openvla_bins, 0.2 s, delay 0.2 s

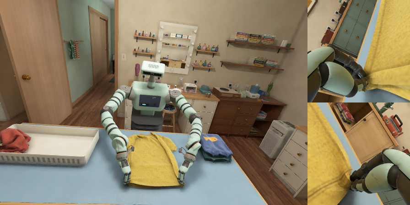R -147 416 728, -9 98 18, 47 20 -86, 0, tips 10 37 105, 20 45 106, 3 40 105. L 155 435 764, -9 99 10, 55 -4 84, 0, tips 14 -38 102, 17 -50 104, 4 -49 104. Base. Camera 1514, 11 -91 -41

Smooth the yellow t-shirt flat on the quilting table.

128 128 128 128 128 128 2 127 124 129 128 132 130 128 131 129 128 128 128 128 128 128 0 128 132 130 128 126 129 128 126 129 128 128 128
